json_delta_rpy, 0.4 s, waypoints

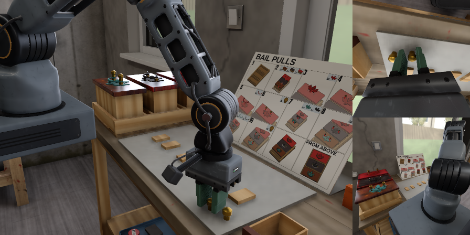R 281 -424 29, 0 0 -100, -22 98 0, 23. Base. Camera -81 -795 376, 56 76 -32, 80 -60 0

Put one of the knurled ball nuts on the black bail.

{"arm": {"position": {"x": 0.3, "y": 0.4, "z": 1.9}, "grip": 0.00}}
